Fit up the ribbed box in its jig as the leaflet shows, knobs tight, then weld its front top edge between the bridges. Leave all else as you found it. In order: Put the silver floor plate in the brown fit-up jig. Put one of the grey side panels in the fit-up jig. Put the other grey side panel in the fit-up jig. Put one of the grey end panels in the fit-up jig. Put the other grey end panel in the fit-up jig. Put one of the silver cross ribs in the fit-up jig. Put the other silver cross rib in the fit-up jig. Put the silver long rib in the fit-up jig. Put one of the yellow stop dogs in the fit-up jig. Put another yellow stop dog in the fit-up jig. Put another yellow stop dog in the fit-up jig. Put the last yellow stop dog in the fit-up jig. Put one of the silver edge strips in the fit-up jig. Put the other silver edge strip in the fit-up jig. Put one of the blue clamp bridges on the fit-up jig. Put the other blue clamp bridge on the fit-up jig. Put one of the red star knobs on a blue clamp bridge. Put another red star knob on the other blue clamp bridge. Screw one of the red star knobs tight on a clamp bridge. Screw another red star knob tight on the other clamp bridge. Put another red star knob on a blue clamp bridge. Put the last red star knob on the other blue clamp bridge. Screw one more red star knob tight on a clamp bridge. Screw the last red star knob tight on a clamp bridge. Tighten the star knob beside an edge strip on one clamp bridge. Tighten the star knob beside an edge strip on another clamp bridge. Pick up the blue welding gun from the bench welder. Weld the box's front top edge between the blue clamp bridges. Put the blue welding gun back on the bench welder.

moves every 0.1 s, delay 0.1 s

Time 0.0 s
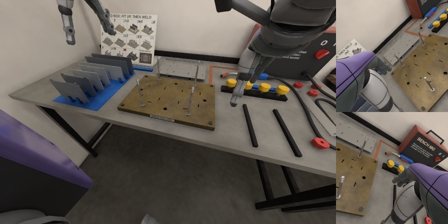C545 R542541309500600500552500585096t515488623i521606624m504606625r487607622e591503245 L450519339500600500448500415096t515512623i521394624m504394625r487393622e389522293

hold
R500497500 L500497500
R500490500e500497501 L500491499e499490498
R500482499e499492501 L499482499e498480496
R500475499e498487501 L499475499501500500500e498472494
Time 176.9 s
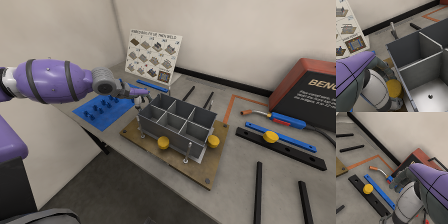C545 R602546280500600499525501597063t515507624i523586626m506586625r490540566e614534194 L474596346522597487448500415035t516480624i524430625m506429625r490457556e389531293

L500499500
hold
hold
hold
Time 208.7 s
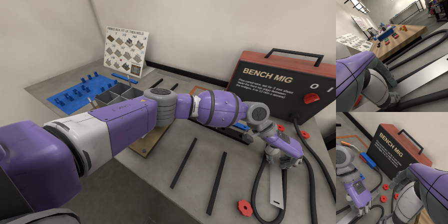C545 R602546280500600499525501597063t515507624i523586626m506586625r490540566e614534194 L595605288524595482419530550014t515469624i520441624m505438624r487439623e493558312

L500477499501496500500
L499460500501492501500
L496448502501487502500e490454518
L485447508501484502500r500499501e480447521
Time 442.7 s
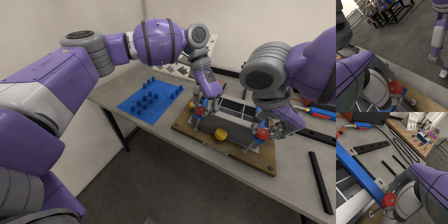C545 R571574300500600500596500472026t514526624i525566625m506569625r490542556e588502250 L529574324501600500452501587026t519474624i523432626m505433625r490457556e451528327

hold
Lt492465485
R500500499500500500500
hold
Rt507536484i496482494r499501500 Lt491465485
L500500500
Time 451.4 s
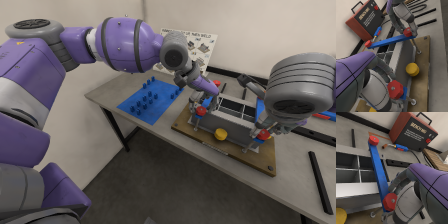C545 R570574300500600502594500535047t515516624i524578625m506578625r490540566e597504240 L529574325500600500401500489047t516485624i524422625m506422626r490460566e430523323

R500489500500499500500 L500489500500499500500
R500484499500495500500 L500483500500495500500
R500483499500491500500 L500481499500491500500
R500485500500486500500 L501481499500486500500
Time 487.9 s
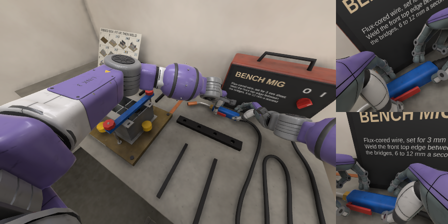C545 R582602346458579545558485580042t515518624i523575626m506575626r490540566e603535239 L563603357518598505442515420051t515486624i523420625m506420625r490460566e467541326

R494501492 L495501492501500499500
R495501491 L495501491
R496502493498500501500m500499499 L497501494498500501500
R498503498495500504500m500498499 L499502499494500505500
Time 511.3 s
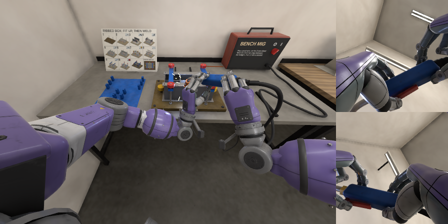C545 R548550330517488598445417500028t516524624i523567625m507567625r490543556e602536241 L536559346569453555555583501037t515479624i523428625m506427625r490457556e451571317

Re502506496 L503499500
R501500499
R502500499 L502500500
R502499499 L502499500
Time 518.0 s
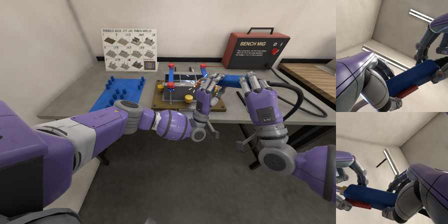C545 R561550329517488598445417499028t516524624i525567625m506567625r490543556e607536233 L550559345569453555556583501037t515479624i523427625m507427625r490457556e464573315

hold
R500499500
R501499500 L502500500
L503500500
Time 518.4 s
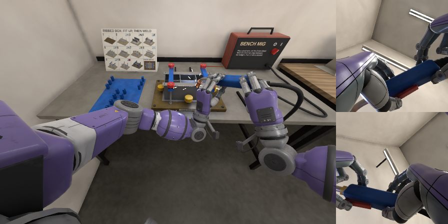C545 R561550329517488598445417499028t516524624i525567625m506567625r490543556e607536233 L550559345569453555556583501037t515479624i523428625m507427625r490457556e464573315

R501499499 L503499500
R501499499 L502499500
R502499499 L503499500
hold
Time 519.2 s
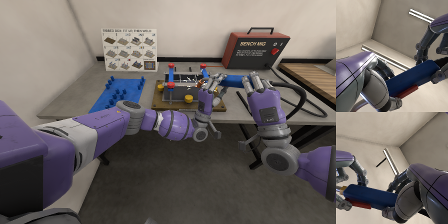C545 R563550329517488598445417499028t516524624i525567625m506567625r490543556e607536232 L552559345569453555556583501037t515479624i523427625m507427625r490457556e466573314

R502500499 L503500500
R502500499
R502499499 L503499500t505462486m499520492
hold
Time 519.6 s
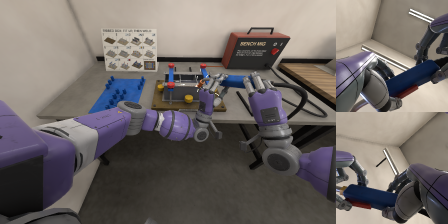C545 R564550329517488598445417499028t516524624i525567625m506567625r490543556e607536231 L552559345569453555556583500037t515479624i523427625m507427625r490457556e467573314

R502499499 L503499500
Re501505497
R502499499 L503499500
R502499499t503539484i497482494 L503499500
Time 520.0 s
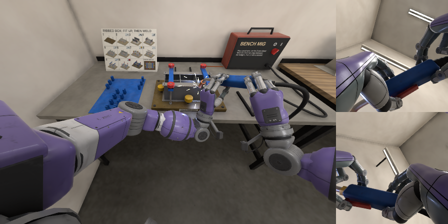C545 R565550329517488598445417500028t516524624i525567625m506567625r490543556e608536230 L553559345569453555555583501037t516479624i523428625m507427625r490457556e468573314

R502499499 L503499500
R502500499
R502500499 L502500500
R502500499 L503500500
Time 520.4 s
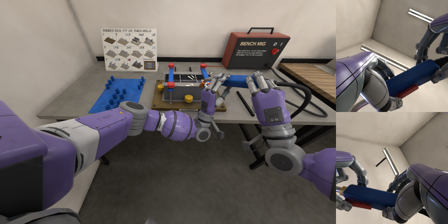C545 R566550329517488598445417499028t516524624i524567625m505567625r490543556e608536229 L554559345569453555556583501037t516480624i523428625m507427625r490457556e468573314

R502500499 L503499500
R502500499 L502499500
R502500499 L502499500
R502500499 L503499500
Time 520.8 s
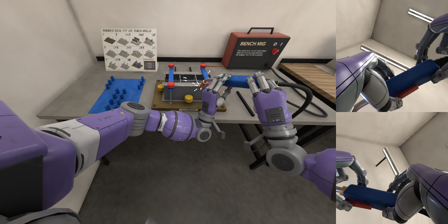C545 R567550329517488598445417499028t515524624i524567625m505567625r490543556e608536229 L555559345569453555555583501037t516480624i523428625m507427625r490457556e469573313

R502500499 L503499500
R502499499
R502499498 L502499499
R501495495 L502494496
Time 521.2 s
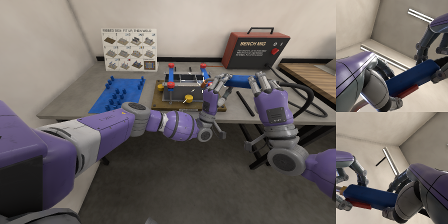C545 R568550329517488598445417499028t515524624i524567625m505567625r490543556e608536229 L556559345569453555555583501037t516480624i523428625m507427625r490457556e470573313

R500490492 L501489493
R499485490 L500485491
R500485490 L500485491
R500489493 L501490494
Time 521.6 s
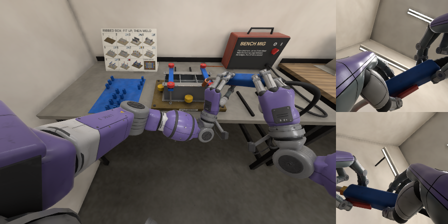C545 R568547326517488598445417500028t515524624i524567625m505567625r490543556e610535225 L557555343569453555555583501037t516480624i523428625m507427625r490457556e469572314

hold
L500499500
hold
L500499500t503465488i499517496m498518493
Lt502471492i499513497m498515495
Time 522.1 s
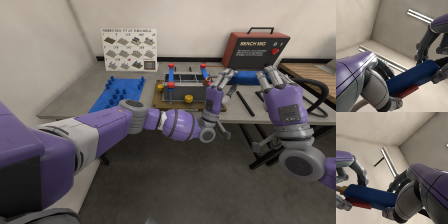C545 R568544325517488598445417500028t516524624i524567625m505567625r490543556e610533223 L557553341569453555555583501037t516480624i524428625m506427625r490457556e468572314

Lt501476494i499511498m499513496
Lt501479495i499509498m500511496
Lt501481496i500508499m500510497
Lt501483496i500507499m499509497
Lt501484497i500506499m499508498
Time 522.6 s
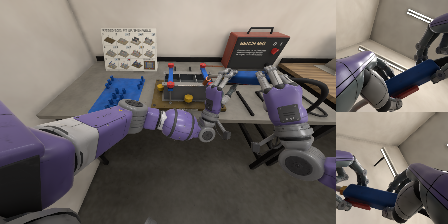C545 R568544325517488598445417500028t516524624i524567625m505567625r490543556e610533223 L557553341569453555555583501039t515481624i524427626m506427625r490457556e468572314

Lt501484497i499506499
Lt501485497
Lm500507498
R499499499499500501500 L500499499499500501500t502485498i500505499e499496502
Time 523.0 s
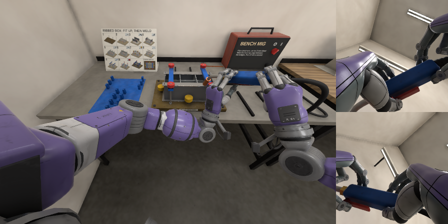C545 R568544325517488598445417500028t516524624i524567625m505567625r490543556e610533223 L557553341569453555555583501040t515482624i524427626m506427625r490457556e468572314

R499498497497501504500 L499498497496501504500t502486498
R499496496494501507500 L498497495494501507500
R499496495491501510500 L497497493491501510500
R500496494490501511500 L497496492490501511500
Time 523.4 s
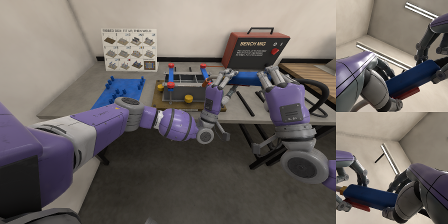C545 R569544324519495598451413505028t515524624i524567625m505567625r490543556e611533222 L556553340573462557549587495040t515482624i524427625m506427625r490457556e465570316

R500497493489501512500 L497496491489501512500
R500497494489501512500 L497497492489501512500
R500497494489501512500e502492492 L497497492490501512500e483491505
R500497494489501513500e502491492 L497497492490501512500e485490505
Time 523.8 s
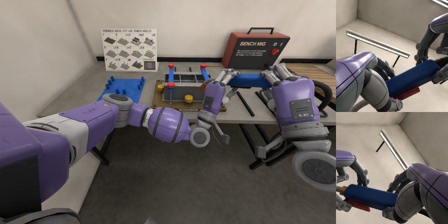C545 R569544322519513597466408519028t515524624i524567625m505567625r490543556e612531217 L555553337578484560534592480040t515482624i524427625m506427625r490457556e456568318

R500498494489501513500e501491492 L497497492489501512500e486490505
R500499494489502512500e501492492 L498497492489501512500e488491504
R501499494489502512500e501491492 L498497492490501511500e490490504
R501499494489501512500e501490491 L498497493490501511500
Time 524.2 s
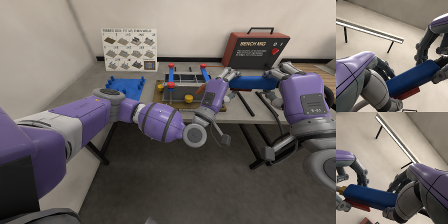C545 R569544320517531593483408534028t515524624i524567625m505567625r490543556e613528214 L554553333580508560517592465040t515482624i524428625m506427625r490457556e450564320

R500500494489501512500e501489492 L498498493489501512500
R500501494489501512500 L498498493489501512500
R500501494488501513500 L498498493489502512500
R500501493488501513500 L498498493489501512500
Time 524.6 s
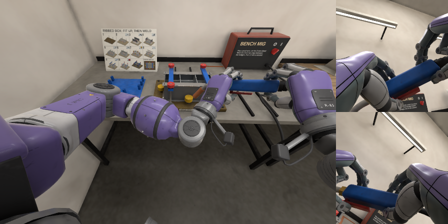C545 R569545318512547587499412548028t514524624i524567625m505567625r490543556e613524211 L553553330578530556501587452040t515483625i524428625m506428625r490457556e447560322

R501501493488501513500 L498498493489501512500
R501502494489501512500 L498499493489501512500e502484506
R500503494489502512500 L499499494489501512500i499504500m500505499
R500503494488502512500e498486495 L499499494489501512500
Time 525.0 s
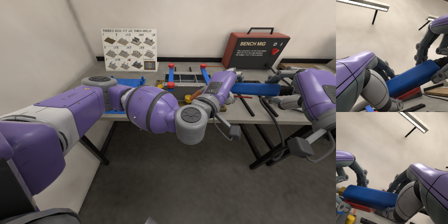C545 R569547315503561579514422560028t514524624i524567625m505568625r490543556e613521207 L552554326572551548486578439040t516483625i524428625m506428625r490457556e447555323

R501504493488501513500e497486494 L499499493489501513500
R501504493488501513500 L499499493489501513500
R501505493488501513500 L499500494489501512500
R500506494488501512500 L499501495489501512500
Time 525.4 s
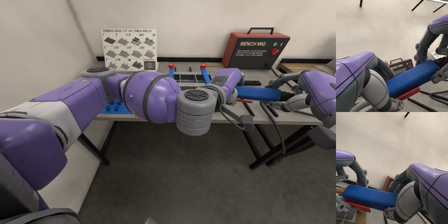C545 R570549313492572568528436571028t513525624i524567625m505568625r490543556e613516205 L551555323562569538472564428040t516483625i524428626m506428625r490457556e450549325

R500506494488501512500 L499501495489501512500
R500506493488501513500t507538484 L500501495489501513500e510484503
R501506492488501513500 L500501495489501513500e510483503
R501507493488501512500 L500501495489501512500e510486502
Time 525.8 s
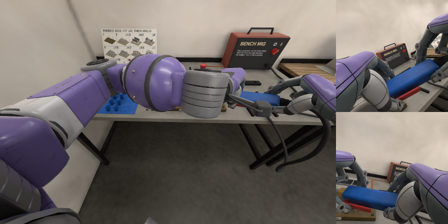C545 R569552310480580557539453579028t513525624i524567625m505568625r490543556e612513202 L550556320548584525461546420040t516483625i524428626m506429625r490457556e453544326

R500507493488502512500e500498497 L500502495489500512500e511489502
R499507493488502513500 L500502496488500512500t499484497m500503499e511489501
R500509492488501513500e501504496 L500502495488501512500
R499508492488501513500 L500502495489501512500
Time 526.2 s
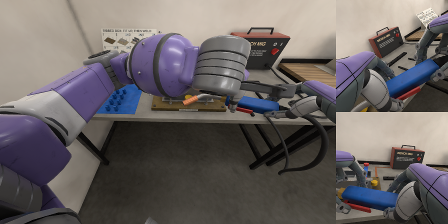C545 R569556307467583545547473584027t513525624i524567625m506569625r490543556e612512201 L550558317534594510454526415040t516483625i524428626m506428625r490457556e457539327

R499509492488501513500t509538484i497481494m500483493 L500503496489501513500
R499508493489501512500 L500503496490500512500
R499507494491501510500 L501503497491500510500
R499504495493501507500 L501502498493500507500
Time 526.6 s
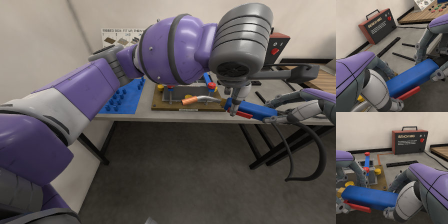C545 R568559304453582533550494586027t513525624i524567626m507569625r490543556e612513200 L549559314517598496450506414040t517483625i524428626m506428624r490457556e462536327

R499502497496500504500
hold
hold
Lt498484497m500503500
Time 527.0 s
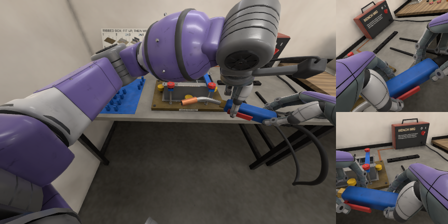C545 R568560303450581530551499586027t513526624i524568626m507569625r490543556e612512200 L549560313513599492449500414040t516483625i524428626m506428624r490457556e464535327

B500500501
Rt510537484i497480493 B501498509
B503495524
B504491540
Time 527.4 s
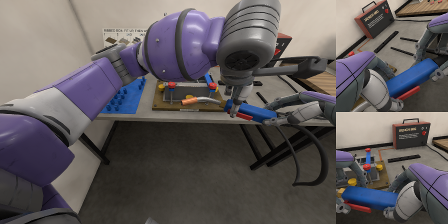C545 R568560303450581530551499586027t514526624i524568626m507569625r490543556e612512199 L549560313513599492449500414040t516483625i523428626m506428625r490457556e465535327

B506488554
B507486565
B508485572
B508484576
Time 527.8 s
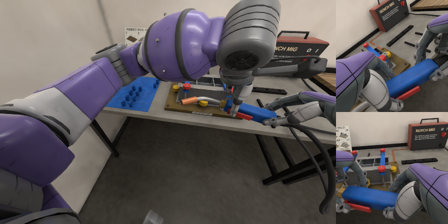C545 R568560303450581530550499586028t514526624i524568626m507569625r490543556e611512197 L549560313513599492449500414040t516483625i523428626m506428625r490457556e466535327

B508484575
B508486568
Lt497485497 B507487559
B505490548
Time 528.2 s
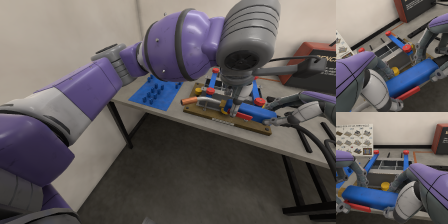C545 R568560303450581530550500586028t514525624i523568626m507569625r490543556e611512197 L549560313513599492449500414040t516483625i523428626m506428625r490457556e466535327

B503493532
B501497517
Rt510537484m499482493
hold
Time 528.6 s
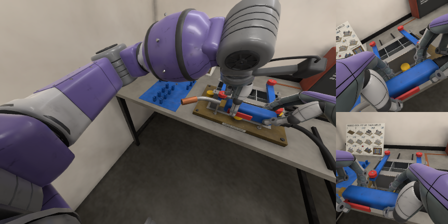C545 R568560303450581530551500586028t515525624i523568626m506569625r490543556e612512200 L549560313513599492449499414040t515483625i523428626m506428625r490457556e464535327

hold
hold
R500499500 L500499500
B500501495
B499504482
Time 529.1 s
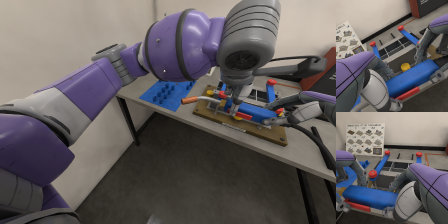C545 R568560303450581530550500586028t515525624i523568626m506569625r490543556e612512200 L549560313513599492450500414040t515483625i524427626m506427625r490457556e464535327

R499500499500500500500 B497507466
B496510451
B495513439
B495515430
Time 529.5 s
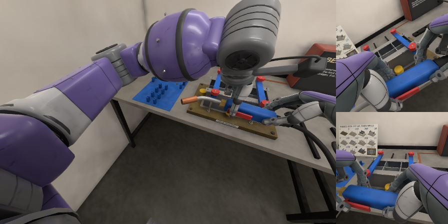C545 R568560303450581530550499587028t516525624i523568626m506569625r490543556e612512200 L549560313513599492450500414040t515482624i524427626m506427625r490457556e464535327

B495516427
B496516427
B496515431
Lt500485497i500505499 B496513439
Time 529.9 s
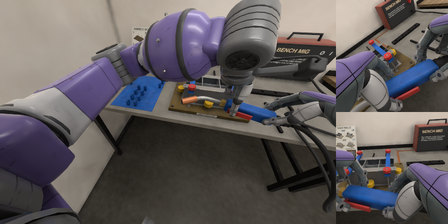C545 R568560303450581530550499587028t516525624i523568626m506569625r490543556e612513200 L549560313513599492450500414040t515483624i524427626m506427625r490457556e465535327

B496510451
B497507464
B499504480
hold
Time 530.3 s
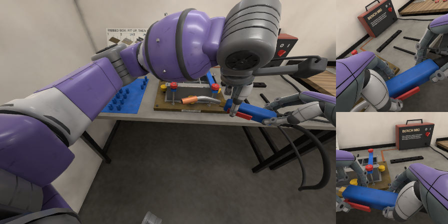C545 R568560303450581530550499587028t515525624i523568626m506569625r490543556e612513200 L549560313513599492450500413040t515483624i524427626m506428625r490457556e465535327

R500500500
hold
hold
hold
